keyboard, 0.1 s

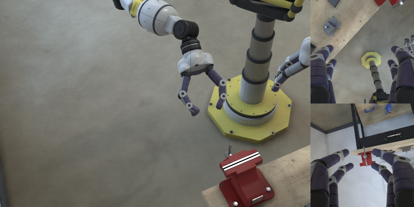R 112 1201 922, 21 49 -85, 98 -14 16, 81, tips 29 -59 234, 29 48 235, -29 48 235, -29 -48 235. L 463 1022 838, 0 100 0, -92 0 39, 202, tips 29 117 235, 29 -117 234, -29 -117 234, -29 117 234. Camera 1377, -7 78 62, 100 8 0

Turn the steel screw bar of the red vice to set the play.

R> d5 f6 s22 k4 q2 x21 thumb 0 4 0 index 0 -4 0 middle 0 -4 0 ring 0 4 0
